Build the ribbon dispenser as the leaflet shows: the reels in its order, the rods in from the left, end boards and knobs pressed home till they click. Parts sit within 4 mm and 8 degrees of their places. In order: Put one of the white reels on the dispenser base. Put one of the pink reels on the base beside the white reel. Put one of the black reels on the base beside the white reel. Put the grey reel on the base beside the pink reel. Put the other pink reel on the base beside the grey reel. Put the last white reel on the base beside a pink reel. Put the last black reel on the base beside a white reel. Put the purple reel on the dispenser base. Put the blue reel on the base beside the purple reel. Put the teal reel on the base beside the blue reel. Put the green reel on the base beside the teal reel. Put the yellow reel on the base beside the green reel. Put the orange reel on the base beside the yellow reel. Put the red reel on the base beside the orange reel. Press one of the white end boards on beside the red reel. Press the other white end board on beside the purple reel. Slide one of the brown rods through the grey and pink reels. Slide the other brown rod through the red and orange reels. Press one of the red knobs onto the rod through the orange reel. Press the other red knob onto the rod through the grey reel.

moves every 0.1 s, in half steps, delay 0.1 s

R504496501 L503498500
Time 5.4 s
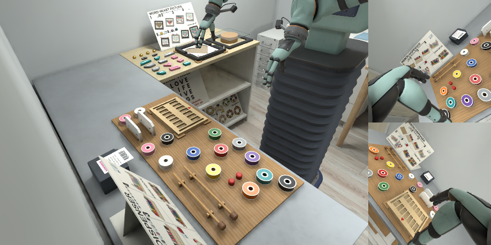C538 R520594505501600502428502431081t513490603i518589604m503589605e547520590 L567591417499600498571502570081t513510603i518411604m503411605e640515396

B501496498
B502486494
L500496503 B503473488
B505461483
B506451479
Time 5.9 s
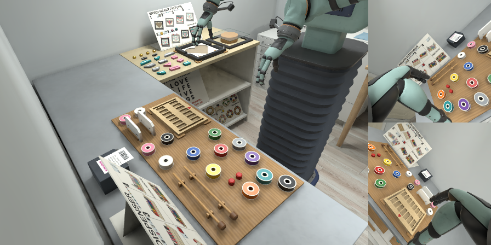C538 R511593518500600502425502434081t513490603i518589604m503589605e542520600 L554591428499600499574502568081t513510603i518411604m503411605e628515403

B507445477
B507443476
B507445476
B506451479
B505460483
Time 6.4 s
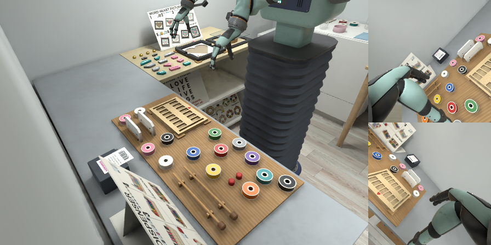C538 R489594550501600501420502440081t513490603i518589604m503589605e528520628 L523591457499600498579502561081t513510603i518411604m503411605e597515424

B503472487
B502485493
hold
hold
hold
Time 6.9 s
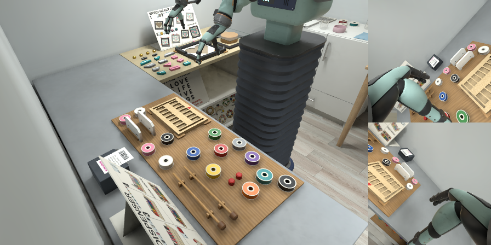C538 R486593555501600502419502442081t513490603i518589604m503589605e525519635 L519591461499600498580502560081t513510603i518411604m503411605e589515429

hold
hold
hold
hold
hold
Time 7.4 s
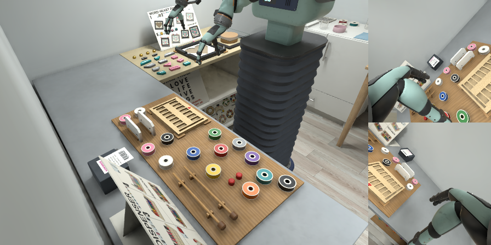C538 R486594556501600502419502442081t513490603i518589604m503589605e525520635 L519591462499600498580502559081t513510603i518411604m503411605e589515430

R506494497
hold
hold
R502502501 L502496501
R502506504e501514503 Le499502502
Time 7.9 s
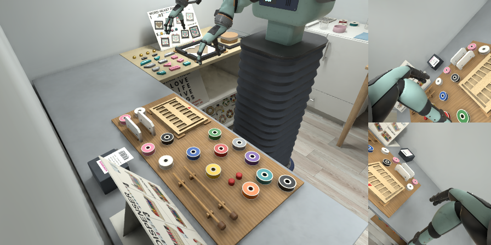C538 R486594555501600502419502442081t513490603i518589604m503589605e525521636 L519591461499600498580502560081t513510603i518411604m503411605e589515430

R503508502e501508498 L501496503e502506501
R504512500e500518500 Le504508500
R504514498e501528503 Le504506500
R504518498e500534504 Le504508500
R504520498e500540504 Le504510500
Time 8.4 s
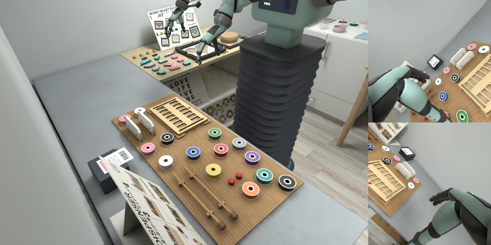C538 R486600555501600502419502442081t513490603i518589604m503589605e525527636 L519591462499600498580502560081t513510603i518411604m503411605e590517430

R503522499e500542504 L503494499e504510500
R502528501e501548505 Le507512500
R502530501e501550505 Le507514500
R504534500e500556504 L504496500e507516500
R505532499e500554504 Le507514500
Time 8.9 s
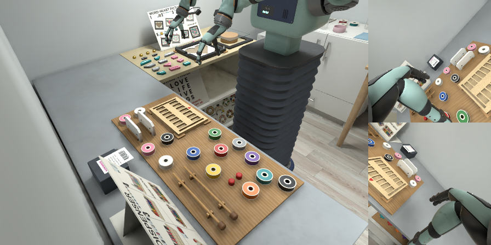C538 R486609556501600502419502442081t513490603i518589604m503589605e525541638 L519591462499600498580502560081t513510603i518411604m503411605e592520430

R504534498e498552503 Le506516501
R503538499e499552502 Le506518501
R503540499e500558504 Le506520501
R503540499e500562504 Le507520500
R503540499500500500500e499558502 Le504520500
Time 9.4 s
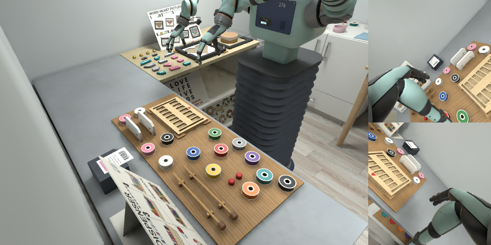C538 R486621555501600502419502442081t513490603i518589604m503589605e525556639 L519591462499600498580502559081t513510603i518411604m503411605e594525429

R503540499e499556502 Le504520500
R503538499e501558503 Le504522500
R504538500e502560504 Le504524500
R504542500e501564503 Le504524500
R503542499e501562503 Le503524499
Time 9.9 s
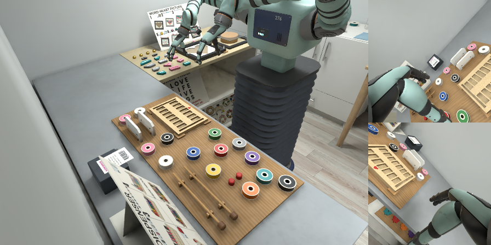C538 R486632555501600502419502442081t513490603i518589604m503589605e525573640 L519591462499600498580502560081t513510603i518411604m503411605e596531429

R502536501e502556501 Le503524499
R502534501e502556501 Le503526499
R503536499e502560501 Le501528498
R503536499e500558500 Le500526500
R503532499e502554501 Le500526500
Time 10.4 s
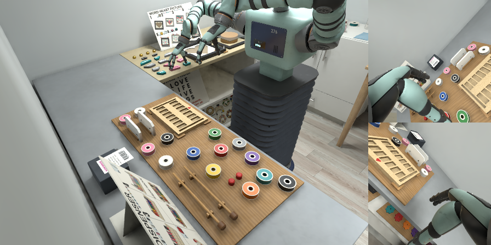C538 R486643555501600502419502442081t513490603i518589604m503589605e526589641 L519591462499600498580502560081t513510603i518411604m503411605e597538429

R504530500e502554501 Le500528500
R504528500e503550499 L504498500e498526499
R503526499e501542498 Le498522499
R503522499e499532497 Le497520501
R504520500e501528498 L503500499e496518500
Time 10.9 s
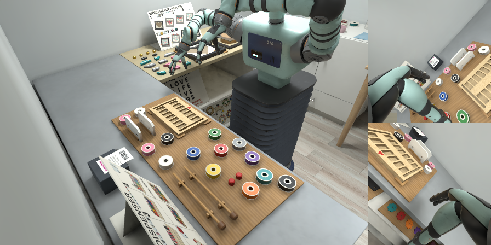C538 R486651555501600502419502442081t513490603i518589604m503589605e527602641 L519591462499600498580502559081t513510603i518411604m503411605e597544428

R503516502e500526500 Le496516500
R502512501e500518500
R503508499e498516499
R503504499 L503500499
hold
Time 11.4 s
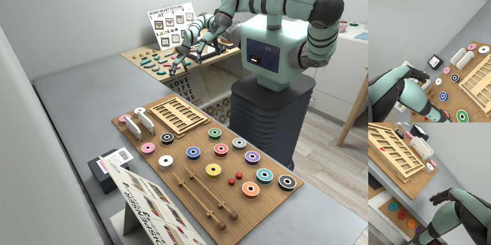C538 R486654555501600502419502442081t513490603i518589604m503589605e528607641 L519591462499600498580502560081t513510603i518411604m503411605e597547428

hold
hold
hold
hold
E505492
E517473
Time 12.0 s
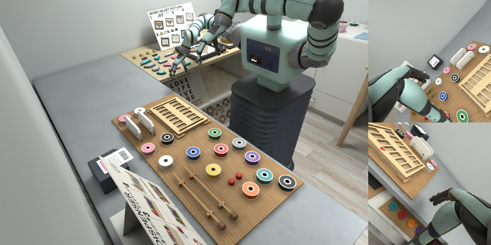C538 R486654555501600502419502442081t513490603i518589604m503589605e528607641 L519591462499600498580502560081t513510603i518411604m503411605e597547428

E530453
E534447
E525461
hold
hold
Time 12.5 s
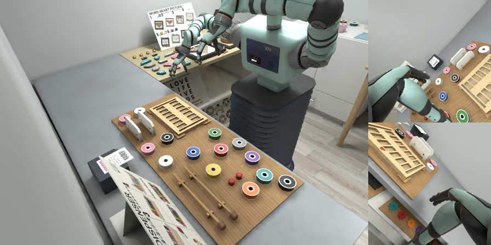C538 R486654555501600502419502442081t513490603i518589604m503589605e528607641 L519591462499600498580502560081t513510603i518411604m503411605e597547428

hold
hold
hold
hold
hold
hold
Li501500500m501500500
Li502500500
Lm502500500
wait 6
Ri501500500m501500500
Ri502500500
Rm502500500
hold
hold
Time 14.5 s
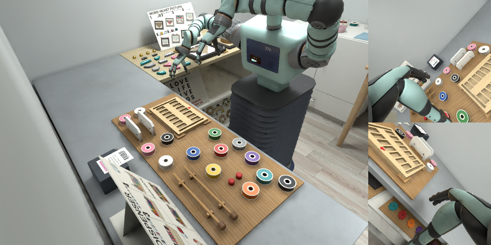C538 R486655555501600502419502442081t513490603i520589604m505589605e528607641 L519591462499600498580502560081t513510603i520411604m505411605e597547428

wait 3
R501498498
R495498493499496502500e492510497
R486500489499492504500e488518496
R478502483498488506500e484524488
R470504474497484508500e477534484
